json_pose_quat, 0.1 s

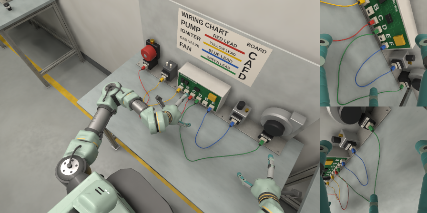R 547 -269 1080, 70 26 -67, -63 -23 -74, 142, tips 0 -82 146, 71 41 146, -70 41 146. L 540 161 1080, 73 13 -67, 66 12 74, 142, tips 0 82 146, 71 -41 147, -70 -41 147. Base. Camera 155 -128 1896, 35 39 -85, 71 -71 -3
{"right": {"position": [0.547, -0.269, 1.080], "rotation": [0.335, -0.750, 0.522, -0.231], "gripper": 0.142, "thumb": [0.000, -0.082, 0.146], "index": [0.071, 0.041, 0.146], "middle": [-0.070, 0.041, 0.146]}, "left": {"position": [0.540, 0.161, 1.080], "rotation": [0.263, 0.587, 0.700, 0.311], "gripper": 0.142, "thumb": [0.000, 0.082, 0.146], "index": [0.071, -0.041, 0.147], "middle": [-0.070, -0.041, 0.147]}, "base": [0.000, 0.000, 0.000]}

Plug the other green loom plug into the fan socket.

{"done": true}
